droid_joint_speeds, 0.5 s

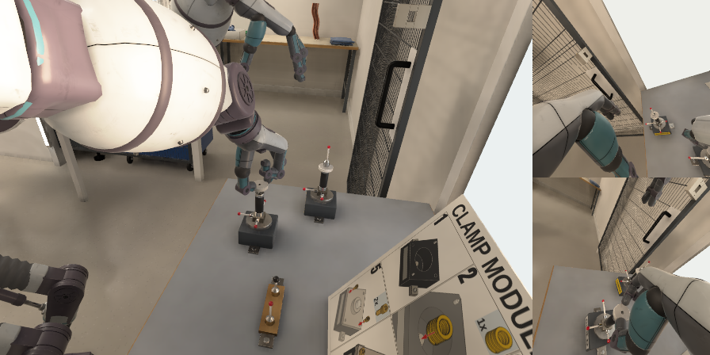R joints -11 131 45 118 88 -39 38, 715 -159 138, -2 0 -100, 87 50 -2, 16, tips 25 33 133, 26 82 135, 8 55 81. L joints 121 21 -48 100 52 -115 56, 774 14 335, 0 0 -100, -100 0 0, 119, tips 21 14 152, 30 -130 154, 6 -130 154. Torso joints 283. Base. Camera 582 -694 496, 22 83 -52, 97 -24 3

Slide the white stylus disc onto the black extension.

[-0.01, 0.00, -0.01, 0.00, -0.03, 0.01, 0.02, 0.90, 0.000, 0.000, 0.000, 0.000, 0.000, 0.000, 0.000, 0.000, 0.000, 0.00, 0.00, 0.00, 0.00, 0.00, 0.00, 0.00, 0.00, 0.000, 0.000, 0.000, 0.000, 0.000, 0.000, 0.000, 0.000, 0.000, 0.000, 0.000, 0.000, 0.000]
